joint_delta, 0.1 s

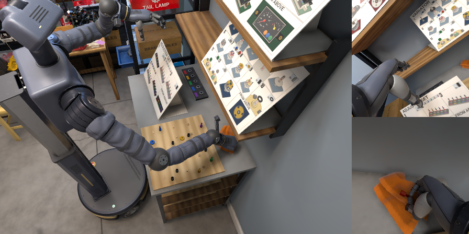R joints 32 38 -34 55 28 -36 64, 655 -441 2, 25 26 -93, 73 -68 1, 0, tips 18 37 106, 19 54 108, 7 44 65, -10 43 58, -22 41 52. L joints 73 25 -41 125 42 -100 47, 511 46 492, 38 -16 -91, -85 34 -41, 96, tips 15 12 123, 21 -106 124, 4 -106 125, -13 -107 122, -28 -104 102. Torso joints 789. Base. Camera 74 -769 1082, 33 48 -81, 82 -57 -1

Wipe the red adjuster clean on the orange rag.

R463500517559438458572501t500503499i501496498m500500500r500500500l500500500 L500500500498500502499500 B500500500
